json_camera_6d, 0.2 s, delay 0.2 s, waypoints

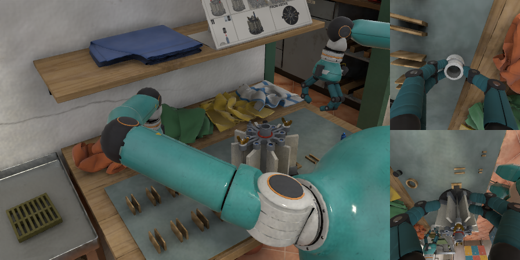R 372 -71 1117, -16 90 41, 52 43 -74, 48, tips 0 -34 129, 12 32 130, -12 31 130. L -125 108 1149, 2 82 58, -65 -42 63, 26, tips 0 21 145, 12 -21 147, -12 -22 146. Base. Camera 753, -6 -85 -53
{"right": {"position": [0.372, -0.071, 1.117], "rotation": [0.843, -0.094, 0.530, 0.515, 0.426, -0.744], "gripper": 0.048, "thumb": [0.000, -0.034, 0.129], "index": [0.012, 0.032, 0.130], "middle": [-0.012, 0.031, 0.130]}, "left": {"position": [-0.125, 0.108, 1.149], "rotation": [-0.759, 0.390, -0.521, -0.650, -0.425, 0.630], "gripper": 0.026, "thumb": [0.000, 0.021, 0.145], "index": [0.012, -0.021, 0.147], "middle": [-0.012, -0.022, 0.146]}, "base": [0.000, 0.000, 0.000]}

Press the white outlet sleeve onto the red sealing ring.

{"right": {"position": [0.372, -0.071, 1.116], "rotation": [0.844, -0.101, 0.527, 0.515, 0.427, -0.743], "gripper": 0.049, "thumb": [0.000, -0.034, 0.129], "index": [0.012, 0.032, 0.131], "middle": [-0.012, 0.031, 0.130]}, "left": {"position": [-0.117, 0.088, 1.124], "rotation": [-0.759, 0.391, -0.521, -0.651, -0.430, 0.626], "gripper": 0.011, "thumb": [0.000, -0.001, 0.136], "index": [0.012, -0.002, 0.139], "middle": [-0.012, -0.005, 0.140]}, "base": [0.000, 0.000, 0.000]}
